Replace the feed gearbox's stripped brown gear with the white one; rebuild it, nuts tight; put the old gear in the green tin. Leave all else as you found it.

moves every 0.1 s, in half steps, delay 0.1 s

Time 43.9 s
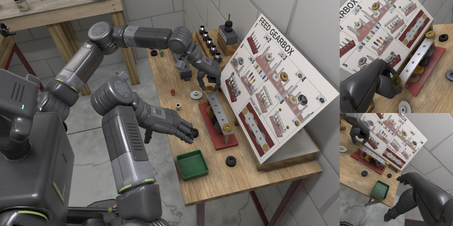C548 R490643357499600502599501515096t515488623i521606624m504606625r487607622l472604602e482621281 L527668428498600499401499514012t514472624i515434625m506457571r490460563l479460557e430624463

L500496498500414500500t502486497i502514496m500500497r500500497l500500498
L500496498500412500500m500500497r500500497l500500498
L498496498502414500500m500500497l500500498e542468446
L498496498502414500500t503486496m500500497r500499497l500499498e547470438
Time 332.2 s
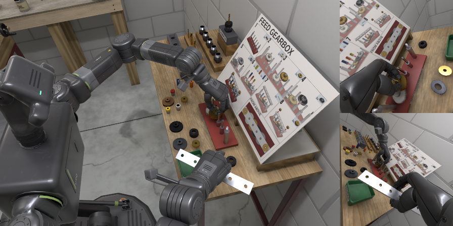C548 R519661339518593532551463578026t515525624i523566626m506567625r490543556l478542551e467640234 L531678408499600500410499543010t514466625i524443625m506439626r490457556l478458551e447641469

L498510500
L498506500
L498502500
L498502500
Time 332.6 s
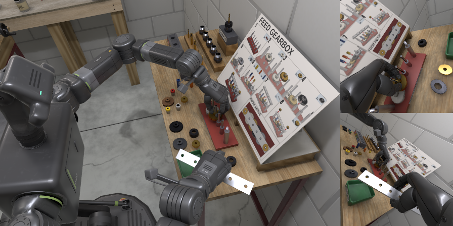C548 R520661339518593532551463578026t515525624i523566626m506567625r490543556l478542551e467640234 L531680408499600500410499543010t515466624i524443625m506439626r490457556l478458551e446642469

L498502500
L498502500
L498502500
L498496500
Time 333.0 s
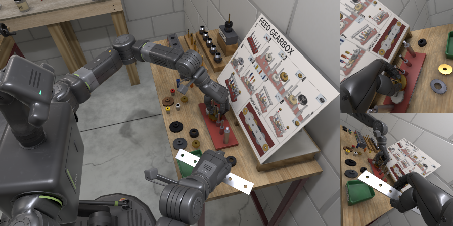C548 R519661339518593532551463578026t515525624i523566626m506567625r490543556l478542551e467640234 L531681408499600500410499543010t515466624i524443625m506440626r490457556l478458551e446642469

L498496500
hold
hold
hold
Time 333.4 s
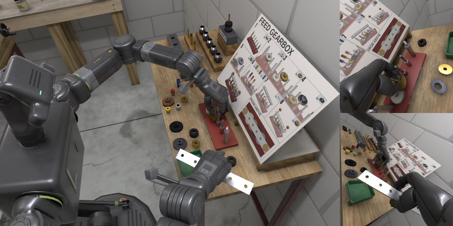C548 R520661339518593532551463578026t515525624i523566626m506567625r490543556l478542551e467640234 L531681408499600500410499543010t515466624i524443625m506440626r490457556l478458551e447642469

hold
Rt504524492m500489495 Lt501486496m500509496
Lt500493498i499503499m500504498
Lt500501500i500499500m499500500
Lm500499500
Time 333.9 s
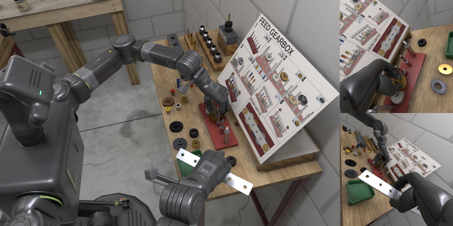C548 R519661339518593532551463578026t516525624i523566626m506567625r490543556l478542551e467640234 L531681408499600500410499543010t515467624i524443625m506440626r490457556l478458551e447642469

Lt500501500i500498500m500498500
Lt500502500i500498500m500498500
Lt500503500i500497500m500497500
Lt500508500i500490500m500492500r500501502l500500502
